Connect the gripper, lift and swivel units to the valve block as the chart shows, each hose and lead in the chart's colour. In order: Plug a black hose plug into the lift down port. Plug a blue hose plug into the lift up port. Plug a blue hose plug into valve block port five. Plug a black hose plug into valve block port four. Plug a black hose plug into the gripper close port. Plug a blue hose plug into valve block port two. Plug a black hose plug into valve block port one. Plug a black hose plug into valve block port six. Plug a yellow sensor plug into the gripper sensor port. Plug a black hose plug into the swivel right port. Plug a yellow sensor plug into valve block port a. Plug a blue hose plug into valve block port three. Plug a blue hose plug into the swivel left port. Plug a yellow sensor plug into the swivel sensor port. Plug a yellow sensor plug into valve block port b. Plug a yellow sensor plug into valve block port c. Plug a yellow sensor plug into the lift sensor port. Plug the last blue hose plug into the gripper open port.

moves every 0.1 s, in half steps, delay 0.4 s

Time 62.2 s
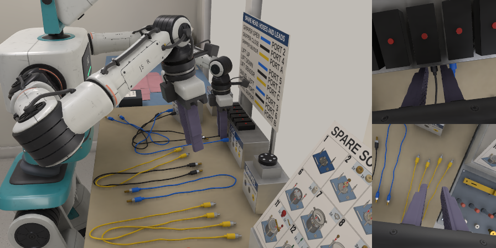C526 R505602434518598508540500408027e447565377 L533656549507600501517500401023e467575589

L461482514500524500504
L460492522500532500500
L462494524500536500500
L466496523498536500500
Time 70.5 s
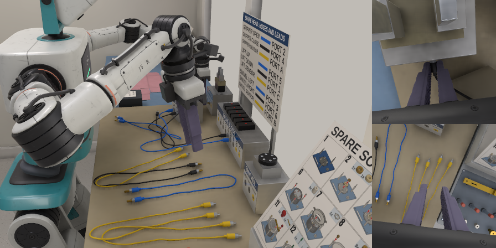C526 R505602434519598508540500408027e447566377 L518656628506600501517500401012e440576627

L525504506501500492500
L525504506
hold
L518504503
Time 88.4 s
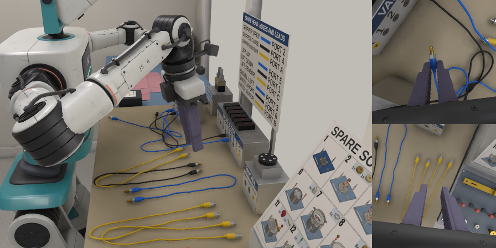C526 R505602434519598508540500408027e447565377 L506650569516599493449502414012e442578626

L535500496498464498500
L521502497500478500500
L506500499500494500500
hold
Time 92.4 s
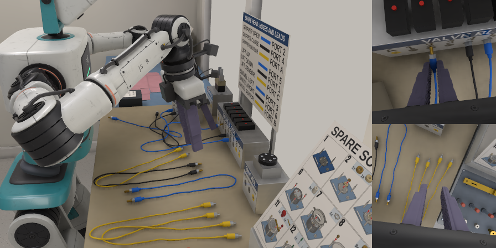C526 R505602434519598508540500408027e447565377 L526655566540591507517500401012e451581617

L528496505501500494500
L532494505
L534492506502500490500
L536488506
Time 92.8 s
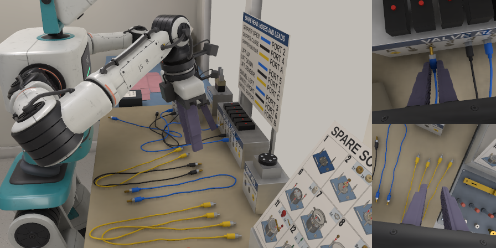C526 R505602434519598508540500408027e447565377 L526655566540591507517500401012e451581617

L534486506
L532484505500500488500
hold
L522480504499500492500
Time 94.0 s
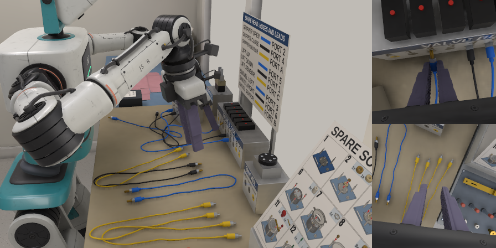C526 R505602434519598508540500408027e447565377 L528656566539592507516500401012e452582616

L498496500499500506500
L490496498498500514500e507486493
L480502497497500520500
L476506496496500524500
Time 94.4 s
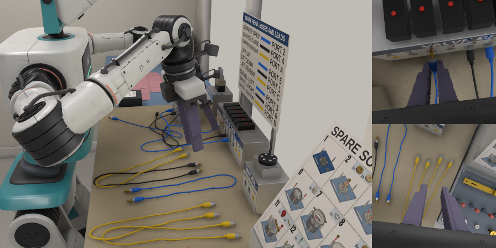C526 R505602434518598508540500408027e447565377 L528656567540591507517500401012e451581617

L479506494494500521500
L485508495497500516500
L488512498498500512500
L490516498499500508500
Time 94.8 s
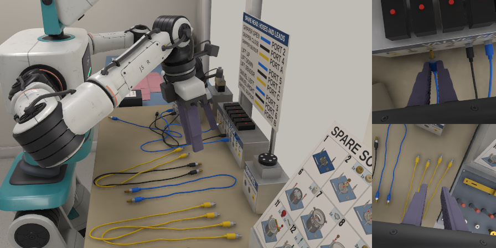C526 R505602434518598508540500408027e447566377 L526655566532595506516500401012e452580615

L494520499499500506500
L498522500
L500522500
L500522502500500500510
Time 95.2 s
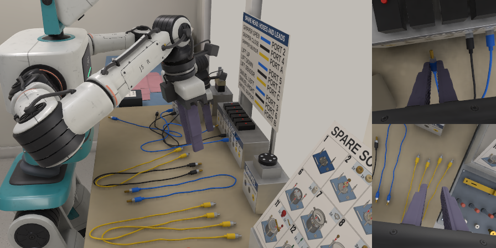C526 R505602434519598508540500408027e447566377 L522658565518598503516500401012e454581613

L500514502500500500508
hold
hold
hold
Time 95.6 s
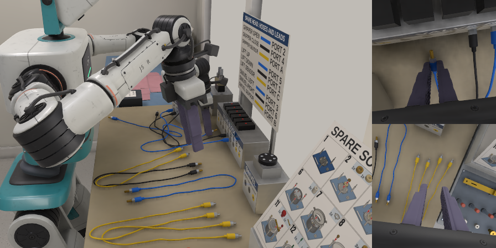C526 R505602434518598508540500408027e447566377 L522662565516599503516500401012e455583612

hold
hold
hold
hold
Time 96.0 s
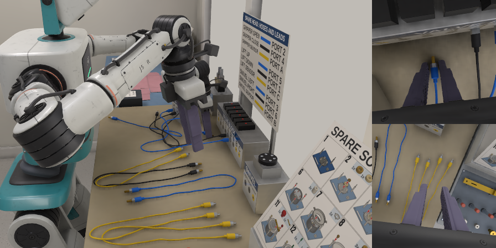C526 R505602434518598508540500408027e447566377 L521664565516599503516500401020e455584612

hold
hold
hold
hold
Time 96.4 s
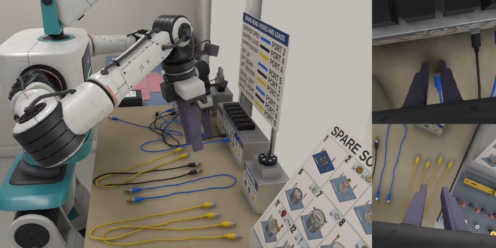C526 R505602434518598508540500408027e447566377 L521664565516599503516500401020e455584612

hold
hold
hold
hold
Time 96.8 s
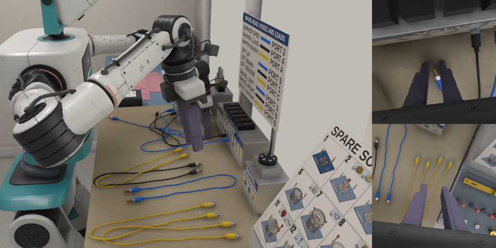C526 R505602434518598508540500408027e447566377 L521663565516599503516500401020e455584612

L490500496500498500500
L483500493
L481500495
L481500495
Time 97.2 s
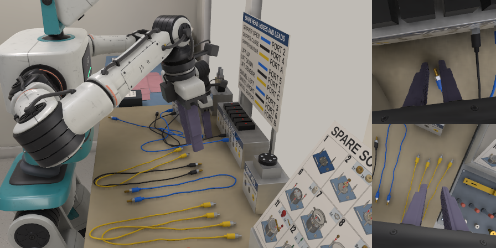C526 R505602434518598508540500408027e447566377 L521663565516599503516500401020e455584612

L481500493
L483500493500498500500
L488500496
hold
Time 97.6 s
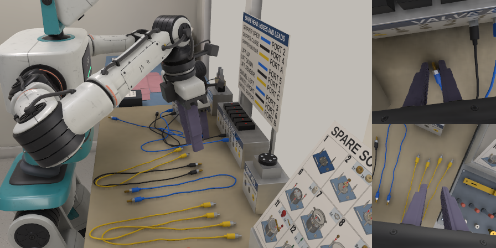C526 R505602434518598508540500408027e447566377 L518663564516599503517500401020e454584614

hold
L500500500500500500480
hold
hold
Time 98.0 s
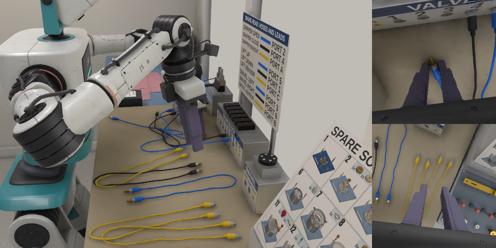C526 R505602434518598508540500408027e447566377 L515663563516599503518500402020e453584615

hold
hold
hold
hold
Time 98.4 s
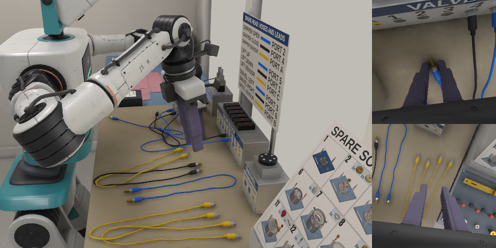C526 R505602434518598508540500408027e447566377 L515663563516599503518500402020e453584615

hold
hold
L500500500500500500511
hold
hold
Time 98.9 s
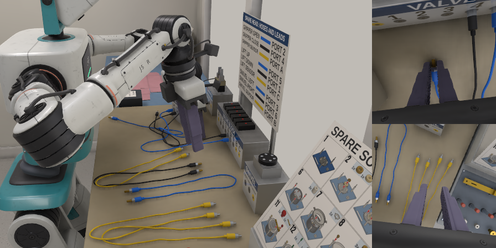C526 R505602434518598508540500408027e447566377 L515663563516599503518500402013e453584615

hold
hold
hold
hold
L492500499
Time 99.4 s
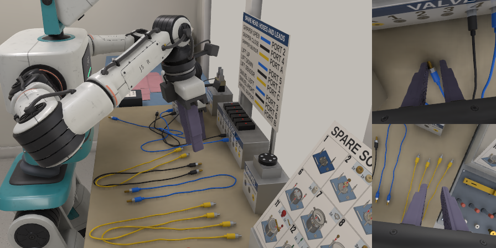C526 R505602434518598508540500408027e447566377 L515663563516599503518500402024e453584615

L485500495
L483500495e497492504
L484502497
L490500498
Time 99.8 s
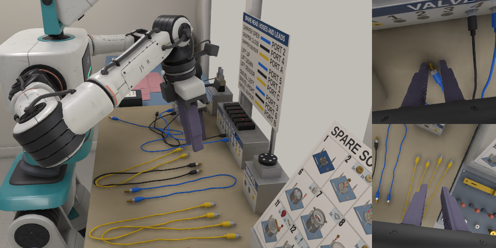C526 R505602434518598508540500408027e447566377 L515663563516599503518500402024e453584615

hold
hold
L500500500500496500500
L500500500500492500500
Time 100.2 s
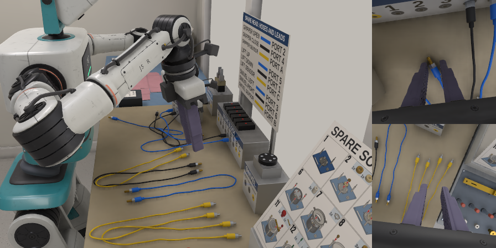C526 R505602434519598508540500408027e447565377 L512663562517599503518500402024e452583616

L498500498500492500500
L498500498500492500500
L498500500500490500500
L498500500500490500500
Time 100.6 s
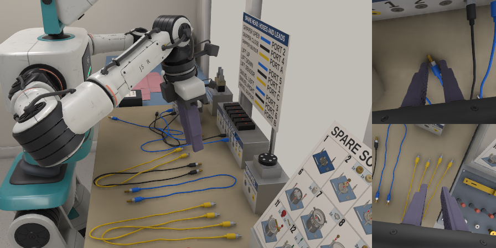C526 R505602434518598508540500408027e447565377 L511663562517599503519500402024e452583616

L498500498500492502500
L498500498500492502500
L500500500500492500500
L500500500500492498500
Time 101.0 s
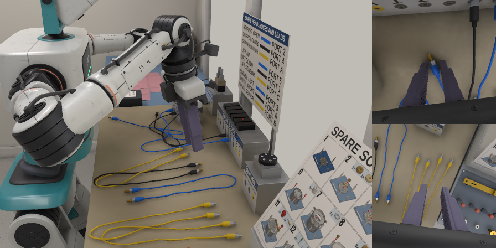C526 R505602434518598508540500408027e447565377 L511663562516599504526500403024e452583616

L498500498500490500500
L498500498500490500500
L500500500500492500500
L500500500500492500500
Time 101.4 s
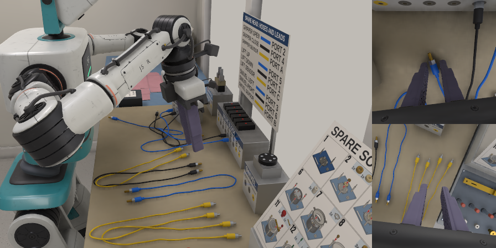C526 R505602434518598508540500408027e447565377 L510664562515599505533500406024e453583615

L498500500500490500500
L498500500500492500500
L498500498500492500500
L500500498500492500500
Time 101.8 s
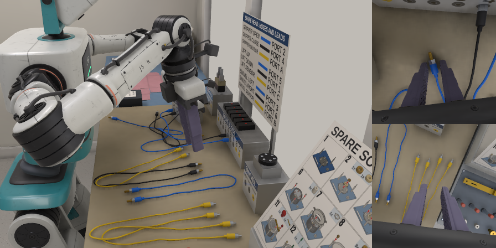C526 R505602434518598508540500408027e447565377 L510664562515599507539500408024e453583614

L500500500500492500500
L498500500500492500500
hold
hold
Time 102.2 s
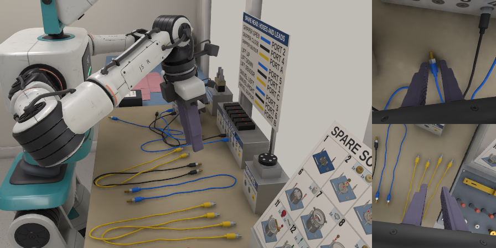C526 R505602434518598508540500408027e447565377 L510664561515599507545500410024e453584614

hold
L500500500500500500476
hold
hold
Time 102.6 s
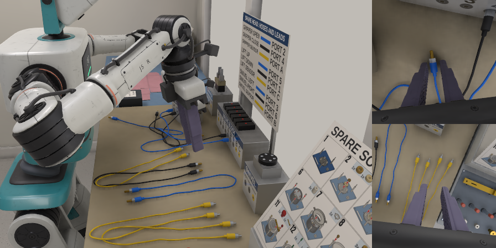C526 R505602434518598508540500408027e447565377 L510664561514599508549500413024e454584614

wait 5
L500478500
L504458501500502500500
L517452507500512500500
L533458511500522500500e502474500
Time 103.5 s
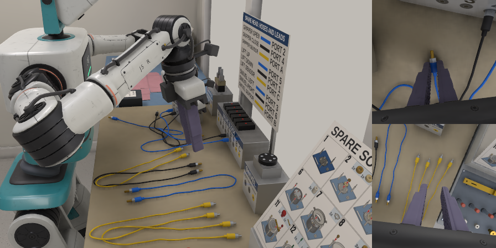C526 R505602434518598508540500408027e447565377 L510664561514599508549500413013e454584614

L546468516500530500500
L550478514500532500500
L545490511500530500500
L537502510500526500500
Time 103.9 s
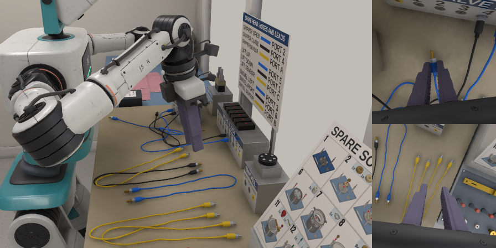C526 R505602434519598508540500408027e447565377 L511657562515599508546500411013e454581614

L523516508500516498500
L512526504500508498500
L504518503
hold
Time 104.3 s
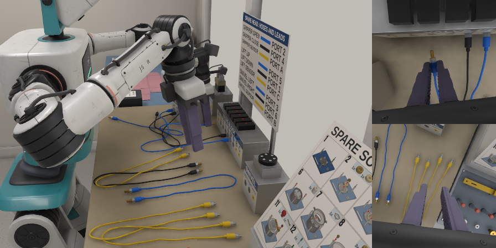C526 R505602434519598508540500408027e447566377 L521651565516599504524500403013e455578612

hold
hold
L500502500
hold
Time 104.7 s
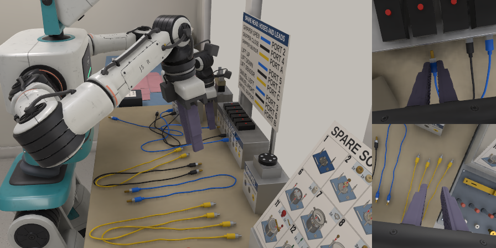C526 R505602434519598508540500408027e447566377 L525655566516599502516500401013e456580612

L504500501
L510500502500498502500
L514500500
L512500500
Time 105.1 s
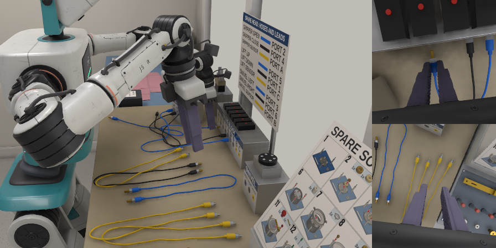C526 R505602434518598508540500408027e447566377 L525655566516599503516500401013e456580612

L512500502
L512500502
L510500502
L510500502
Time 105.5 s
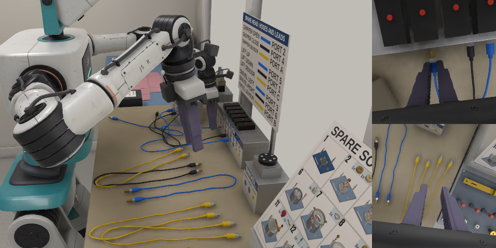C526 R505602434518598508540500408027e447566377 L526655566515599502517500401013e457581610

hold
hold
L512502502501500496500
L516502503501500494500
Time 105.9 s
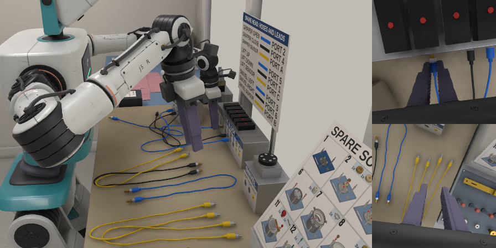C526 R505602434519598508540500408027e447566377 L528655567515599503517500401013e458581609

L522502504
L522502504
L520502503501500496500
L522502504
L524502504499500494500
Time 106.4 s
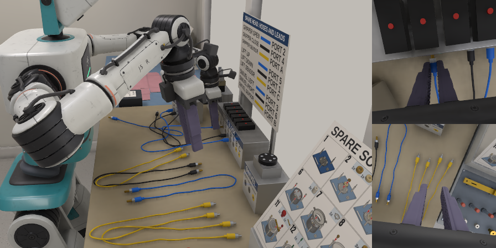C526 R505602434519598508540500408027e447566377 L529655567516599503517500401013e458581608

L526502504
L518502503501500494500
hold
L510502502501500496500
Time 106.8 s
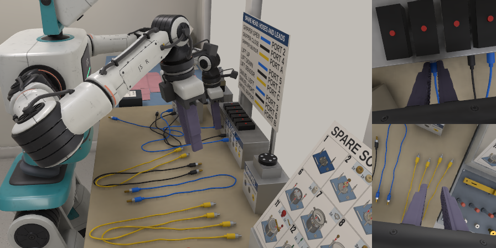C526 R505602434519598508540500408027e447566377 L530655567515599503517501402013e459581607

L504502501498500498500e497490506
Re502502500 L498500500498500500500e498492502
L494500499500500502500
hold
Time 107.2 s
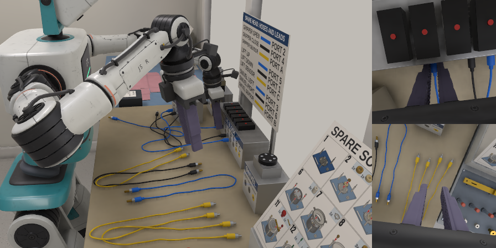C526 R505602434519598508540500408027e447566377 L531655567516599503517500402013e459581607

L494500499500500502500
hold
hold
L500500500500500500500
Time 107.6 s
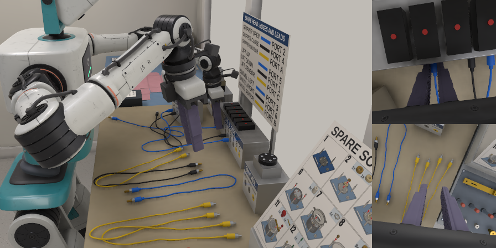C526 R506602434518598508540500408027e447566377 L531655567516599503517500401013e458580608

hold
hold
hold
L498500500500500500511
hold
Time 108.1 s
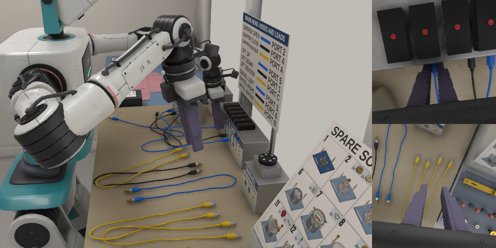C526 R505602434518598508540500408027e447566377 L531655567516599503517500401013e458580608

hold
hold
hold
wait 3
L494478499500500502500
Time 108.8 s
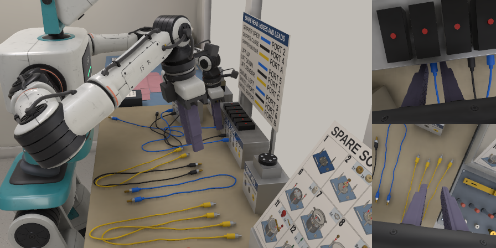C526 R505602434518598508540500408027e447566377 L531655567516599503517500401024e458580608

L484460499500498502500
L453470504500486502500
L421490509500474502504
L409500513500468500500
L408500515500464500500e458492546
L408500517500462502500e459490542
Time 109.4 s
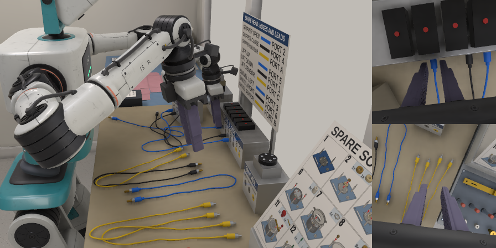C526 R505602434518598508540500408027e447566377 L529651567516599503518500402024e458578609

L408500515500462502500e459494538
L410502516500462502500
L410502518500464502500
L410500518500464502500
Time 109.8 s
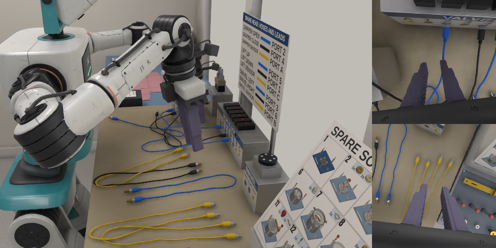C526 R505602434518598508540500409027e447566377 L511650570515599506539500408028e449577619

L412500518500462502500
L419500525500462502500
L430500533500464502500
L444500545501464504500e447494526
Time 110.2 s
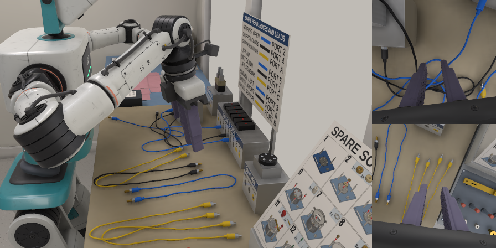C526 R505602434518598508540500408027e447566377 L491649573513599510563499423028e439577628

L456498556501462504500
L473496568500462502500
L485496581500464500500
L492496588500464500500
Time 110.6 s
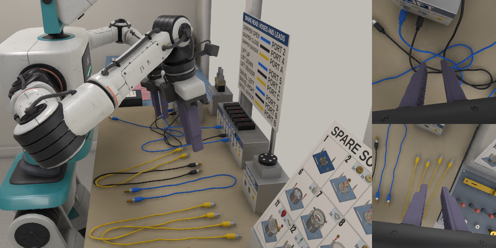C526 R505602434518598508540500408027e447566377 L474649579510599513582499443028e428577634

L498498589502464500500
L499504583502466502500
L498512573502472502500
L500520551502480500500
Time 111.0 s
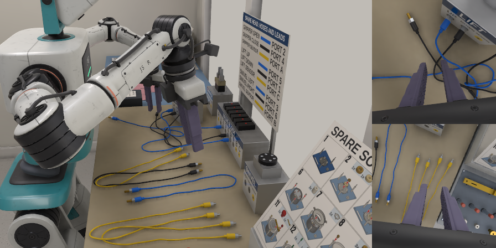C526 R505602434518598508540500408027e447566377 L467649593505599514595500469028e414577640

L499524530500488498500
L500518514500494498500
hold
L500500500
